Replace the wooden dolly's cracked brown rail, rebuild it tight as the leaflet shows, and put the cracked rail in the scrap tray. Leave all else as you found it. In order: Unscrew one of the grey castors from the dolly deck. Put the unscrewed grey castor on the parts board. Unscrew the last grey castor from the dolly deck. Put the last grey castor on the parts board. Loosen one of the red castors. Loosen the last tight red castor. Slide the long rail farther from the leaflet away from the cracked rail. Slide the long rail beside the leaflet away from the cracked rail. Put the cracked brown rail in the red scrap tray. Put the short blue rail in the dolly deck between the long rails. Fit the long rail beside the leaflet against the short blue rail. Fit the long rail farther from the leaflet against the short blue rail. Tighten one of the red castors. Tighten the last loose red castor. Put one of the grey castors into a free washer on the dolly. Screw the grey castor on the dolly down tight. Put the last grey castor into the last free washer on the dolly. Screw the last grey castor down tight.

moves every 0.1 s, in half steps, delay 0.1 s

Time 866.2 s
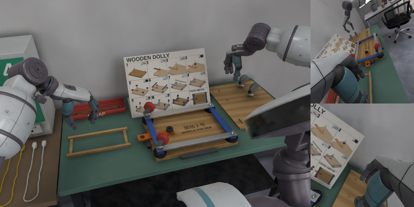C535 R591648522500600500478500598050t522523653i530593655m506594655e688601427 L431642424500600500417500444043t521473653i529410655m505411655e399625309

R557508566e503508499
R554508569502498501500
R549510572
R546510575
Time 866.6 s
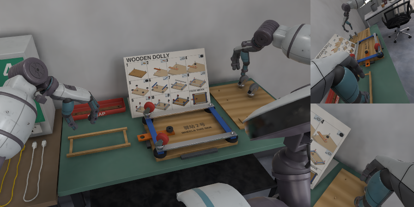C535 R603650536500600499475501597050t522523653i530593655m506594655e689604427 L431642424500600500417500444043t521473653i529410655m505411655e399626309

R544516574
R544518574e471510520
R541528571
R539538562
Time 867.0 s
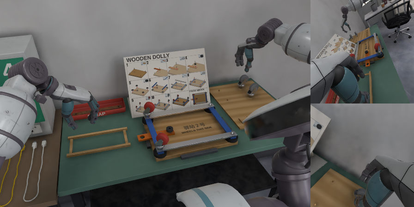C535 R612653551500600499475501597050t522523653i530593655m506594655e683607431 L431642424500600500417500444043t521473653i529410655m505411655e399626309

R528560544
R516568528e491528508
R507550513
R501520503
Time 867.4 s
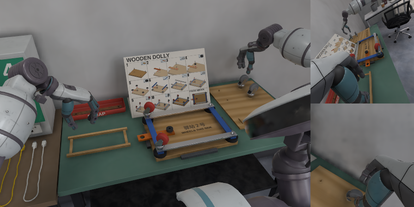C535 R618665561500600499475501597050t522523653i530593655m506594655e678613435 L431642424500600500417500444043t521473653i529410655m505411655e399625309

hold
hold
R500512500500498500500t500502500i500498500m500498500
R502526501t500503500i500497500m500499500
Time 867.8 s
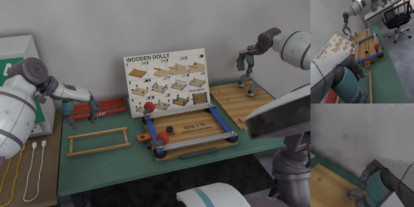C535 R618666561500600500475500597050t522523653i530593655m506594655e679613435 L431642424500600500417500444043t521473653i529410655m505411655e399625309

R502534501500498500500t500507499i500495499m500498499
R502532501500498500500t500501500i500499500m500499500
R500532500500498500500i500501500
R499532502500498500500
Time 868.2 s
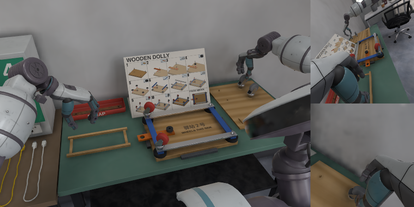C535 R619671561500600500474500596043t522527653i530589654m506592654e679616435 L431642424500600500417500444043t521473653i529410655m505411655e399625309

R499530502500498500500
R500530500500498500500e500508500
R500520500500498500500
hold
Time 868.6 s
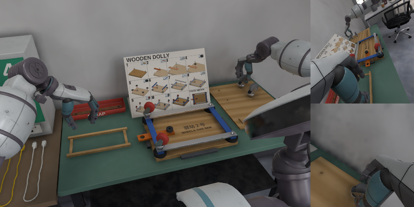C535 R619678562500600500472500596045t522525653i530591655m506592655e679618435 L431642424500600500417500444043t521473653i529410655m505411655e399625309

hold
hold
Rt500504500i500496500m500496500
Rt500505500i500495500m500495500
Rt500505500i500494500m500495500
